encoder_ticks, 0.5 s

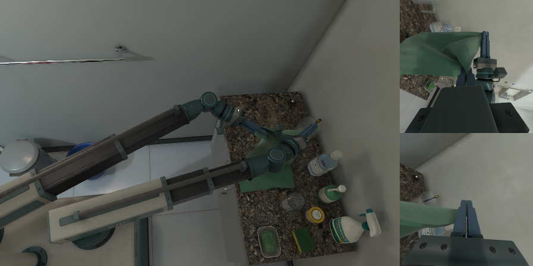R joints 78 112 111 71 -23 48, 308 -979 1264, 55 -82 -13, -35 -37 86, 3. L joints -64 221 218 72 -56 18, 311 -787 1235, -47 -85 -25, 1 -29 96, 3. Torso joints 808. Camera -75 -443 2075, 43 -12 -90, -11 -99 7
2939,112,111,2851,1784,2590,3,1323,221,218,2871,1406,2256,3,808

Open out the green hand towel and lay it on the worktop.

2907,120,119,2666,1752,2789,0,1333,223,220,2764,1432,2316,0,808
